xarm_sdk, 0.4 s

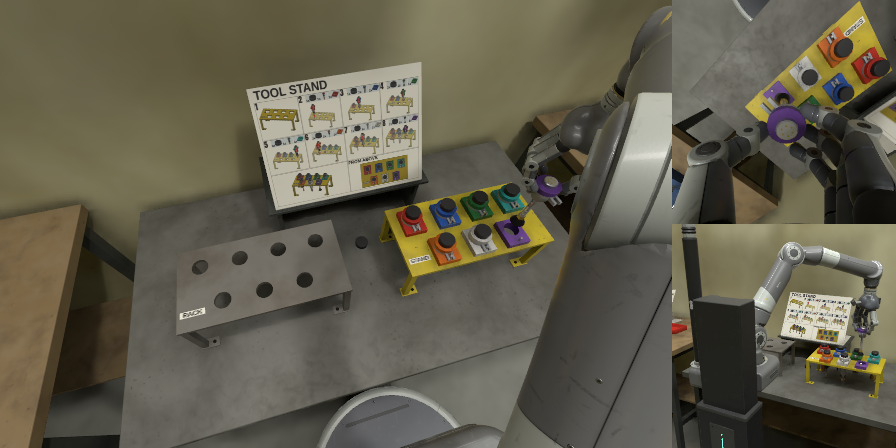R 512 -392 343, 1 4 -100, 70 71 3, 42, tips 0 -31 175, 30 29 178, 0 35 178, -30 20 175. Base. Camera 222 151 839, 52 -14 -84, -27 -96 0
arm.set_servo_cartesian([511.9, -392.1, 342.7, 178.3, -1.1, 135.4])
arm.set_gripper_position(237)
arm.move_thumb(0.0, -31.2, 175.1)
arm.move_index(30.3, 28.7, 177.6)
arm.move_middle(0.0, 34.5, 178.5)
arm.move_ring(-30.3, 19.7, 175.2)
base.move(0.0, 0.0, 0.0)

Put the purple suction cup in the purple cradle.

arm.set_servo_cartesian([511.3, -400.3, 319.6, 178.5, -0.6, 135.3])
arm.set_gripper_position(156)
arm.move_thumb(0.0, -12.8, 169.1)
arm.move_index(30.3, 18.7, 174.6)
arm.move_middle(0.0, 17.3, 174.3)
arm.move_ring(-30.3, 20.1, 175.0)
